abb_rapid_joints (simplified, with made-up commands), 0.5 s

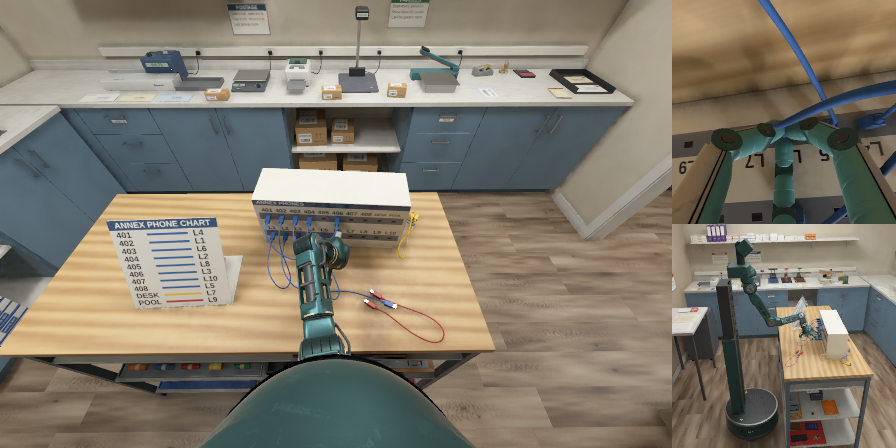R joints -9 21 80 -35 -88 -26, 630 -2 74, 76 -8 -65, 48 74 46, 6, tips 0 -9 153, 9 5 152, -14 8 152. Torso joints 816. Base. Head 0 50. Camera 104 1 807, 64 0 -76, 0 -100 0
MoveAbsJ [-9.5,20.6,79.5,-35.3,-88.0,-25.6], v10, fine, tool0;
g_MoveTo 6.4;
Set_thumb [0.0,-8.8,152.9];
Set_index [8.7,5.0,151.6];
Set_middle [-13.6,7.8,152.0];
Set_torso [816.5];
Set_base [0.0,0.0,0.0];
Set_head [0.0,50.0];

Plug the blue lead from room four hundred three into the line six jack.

MoveAbsJ [-8.7,24.4,72.3,-35.4,-84.9,-23.9], v60, fine, tool0;
g_MoveTo 0.0;
Set_thumb [0.0,-2.8,150.0];
Set_index [-4.0,-2.2,144.1];
Set_middle [-13.5,8.1,152.0];
Set_base [0.1,0.0,0.0];
